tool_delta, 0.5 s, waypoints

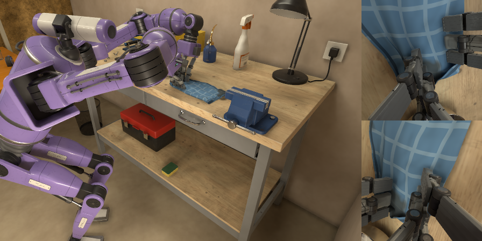R -8 480 1034, 29 90 33, -61 44 -66, 0. L 11 470 1102, -19 96 -20, -64 -28 -72, 0. Camera 1397, 0 55 84, 100 0 0

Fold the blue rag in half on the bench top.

R500502504499500500500 L500497507
